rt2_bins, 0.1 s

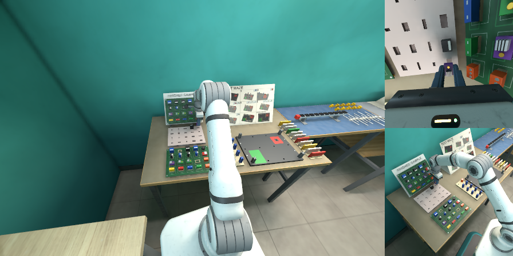R 694 -127 863, 1 0 -100, 98 -21 1, 19. Camera 5 126 1470, 71 -21 -67, -29 -96 0

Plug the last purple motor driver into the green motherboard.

0 118 131 132 128 129 99 255
